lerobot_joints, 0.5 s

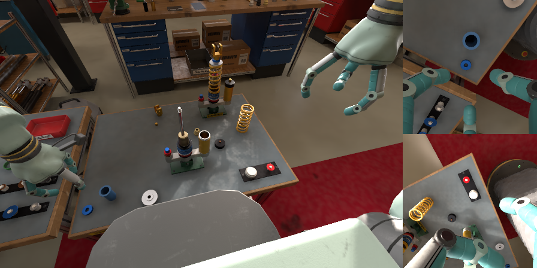R joints 128 72 -93 117 -125 150 43, 336 -381 1129, 0 0 -100, -58 82 0, 71, tips 0 29 102, 44 25 147, -44 26 146. L joints 113 62 -118 130 -114 93 -83, 370 295 925, -1 1 -100, -49 -87 0, 58, tips 0 37 147, 32 -18 147, -32 -18 146. Torso joints 330. Base. Head -13 50. Camera 99 -18 1364, 62 -15 -77, -23 -97 0
{"right_j1.pos": 127.7, "right_j2.pos": 72.1, "right_j3.pos": -92.6, "right_j4.pos": 117.1, "right_j5.pos": -125.4, "right_j6.pos": 150.3, "right_j7.pos": 43.2, "right_grip.pos": 50, "right_thumb_x.pos": 0.0, "right_thumb_y.pos": 28.6, "right_thumb_z.pos": 102.5, "right_index_x.pos": 44.1, "right_index_y.pos": 25.1, "right_index_z.pos": 146.6, "right_middle_x.pos": -44.4, "right_middle_y.pos": 25.7, "right_middle_z.pos": 146.4, "left_j1.pos": 113.0, "left_j2.pos": 61.9, "left_j3.pos": -118.1, "left_j4.pos": 129.6, "left_j5.pos": -114.3, "left_j6.pos": 93.1, "left_j7.pos": -82.5, "left_grip.pos": 41, "left_thumb_x.pos": 0.0, "left_thumb_y.pos": 37.0, "left_thumb_z.pos": 146.8, "left_index_x.pos": 31.9, "left_index_y.pos": -18.3, "left_index_z.pos": 147.0, "left_middle_x.pos": -32.1, "left_middle_y.pos": -18.5, "left_middle_z.pos": 146.5, "t1.pos": 329.7, "forward.pos": 0.0, "left.pos": 0.0, "turn_left.pos": 0.0, "pan.pos": -13.2, "tilt.pos": 49.9}

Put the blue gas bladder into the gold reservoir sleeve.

{"right_j1.pos": 127.8, "right_j2.pos": 72.1, "right_j3.pos": -92.5, "right_j4.pos": 117.2, "right_j5.pos": -125.3, "right_j6.pos": 150.4, "right_j7.pos": 43.2, "right_grip.pos": 50, "right_thumb_x.pos": 0.0, "right_thumb_y.pos": 28.6, "right_thumb_z.pos": 102.5, "right_index_x.pos": 44.7, "right_index_y.pos": 25.7, "right_index_z.pos": 146.4, "right_middle_x.pos": -44.8, "right_middle_y.pos": 25.7, "right_middle_z.pos": 146.3, "left_j1.pos": 96.3, "left_j2.pos": 53.0, "left_j3.pos": -118.7, "left_j4.pos": 125.0, "left_j5.pos": -124.5, "left_j6.pos": 81.3, "left_j7.pos": -70.0, "left_grip.pos": 41, "left_thumb_x.pos": 0.0, "left_thumb_y.pos": 37.1, "left_thumb_z.pos": 146.8, "left_index_x.pos": 32.2, "left_index_y.pos": -18.4, "left_index_z.pos": 147.1, "left_middle_x.pos": -32.1, "left_middle_y.pos": -18.6, "left_middle_z.pos": 146.4, "t1.pos": 329.7, "forward.pos": 0.0, "left.pos": 0.0, "turn_left.pos": 0.0, "pan.pos": -13.2, "tilt.pos": 49.9}
